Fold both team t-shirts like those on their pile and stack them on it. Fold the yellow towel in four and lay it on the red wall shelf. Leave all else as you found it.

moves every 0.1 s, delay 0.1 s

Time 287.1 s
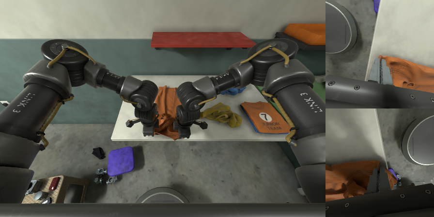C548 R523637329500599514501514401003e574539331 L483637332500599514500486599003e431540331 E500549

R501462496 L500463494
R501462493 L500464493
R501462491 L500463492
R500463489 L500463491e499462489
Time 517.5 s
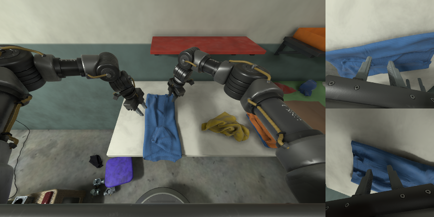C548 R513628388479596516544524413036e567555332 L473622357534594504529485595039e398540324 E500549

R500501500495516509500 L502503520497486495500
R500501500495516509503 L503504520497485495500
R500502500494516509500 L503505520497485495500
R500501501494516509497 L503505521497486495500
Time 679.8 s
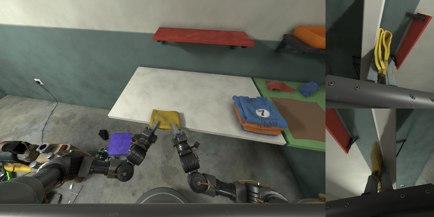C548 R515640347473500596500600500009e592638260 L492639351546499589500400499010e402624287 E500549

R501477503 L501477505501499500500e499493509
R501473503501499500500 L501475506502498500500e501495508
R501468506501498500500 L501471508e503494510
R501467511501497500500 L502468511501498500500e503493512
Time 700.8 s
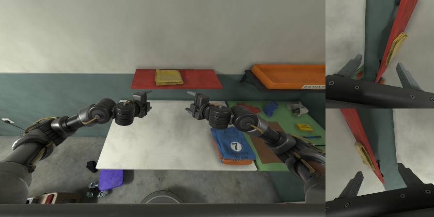C548 R534610363464542583497589454086e622605289 L481610366536544582504411546086e388597305 E500549

R512503480 L489503480
R507502488 L492502487500500500500
R503500495
hold
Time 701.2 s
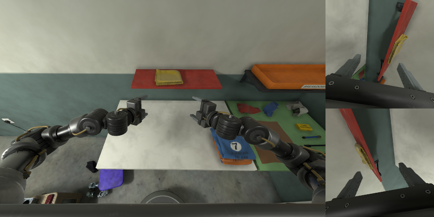C548 R539611355464541584496589455090e627607280 L477611358536544582504411545090e382600299 E500549

hold
hold
hold
hold
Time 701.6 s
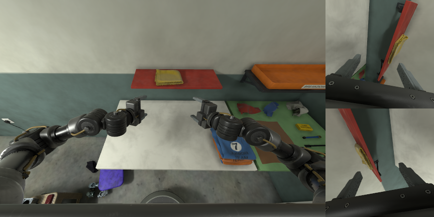C548 R539612355464541584496589455090e627607279 L476611357536544582504411546090e382600299 E500549

hold
hold
hold
hold
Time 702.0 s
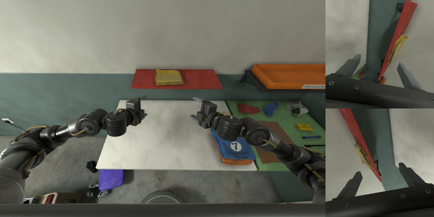C548 R539612355464541584497589455090e627607279 L476611357536544582504411546090e382600299 E500549

hold
hold
hold
hold
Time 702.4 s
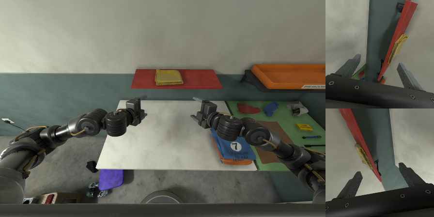C548 R539612355464541584497589455090e627607279 L476611357536544582504411546090e382600299 E500549

hold
hold
hold
hold
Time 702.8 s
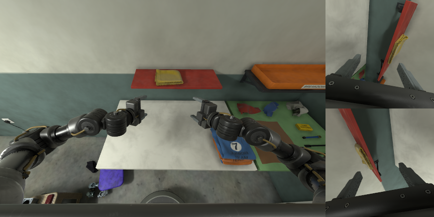C548 R539612355464541584497589455090e627607279 L476611357536544582504411546090e382600299 E500549

done
